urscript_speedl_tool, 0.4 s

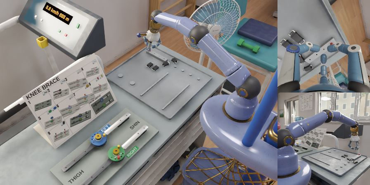R 83 1055 1418, -12 98 15, 31 -11 94, 22, tips 0 -20 132, 16 9 132, -17 9 133. Base. Camera 1138, 1 72 69, 100 -1 0

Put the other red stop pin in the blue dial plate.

speedl(in_tool([0.011, 0.061, 0.063, 0.00, 0.01, 0.11]), a=5)
rq_move(215)
set_thumb([0.000, 0.000, 0.000])
set_index([0.000, 0.000, 0.000])
set_middle([0.000, 0.000, 0.000])
set_base([0.000, 0.000, 0.000])
